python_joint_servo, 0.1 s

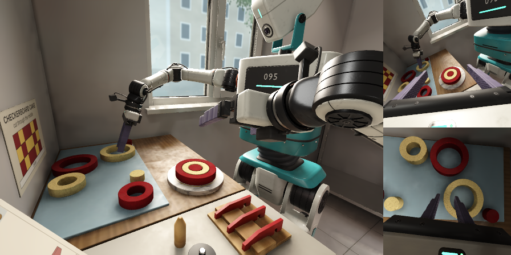R joints 106 65 -119 96 -100 61 49, 542 -417 921, 33 -9 -94, -25 -97 0, 46. L joints 55 37 -37 90 -56 90 -73, 419 60 1102, -34 -86 -38, -88 43 -19, 128. Torso joints 383. Base. Camera 752 323 1209, -61 -75 -26, -78 62 2
right.servo_j([1.858, 1.141, -2.082, 1.681, -1.746, 1.069, 0.850])
right.gripper.move(0.046)
left.servo_j([0.967, 0.642, -0.654, 1.576, -0.970, 1.574, -1.269])
left.gripper.move(0.128)
torso.move(0.383)
base.move(0.000, 0.000, 0.000)

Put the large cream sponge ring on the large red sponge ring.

right.servo_j([1.834, 1.102, -2.110, 1.631, -1.738, 1.017, 0.847])
left.servo_j([0.965, 0.642, -0.654, 1.576, -0.971, 1.573, -1.271])
torso.move(0.384)
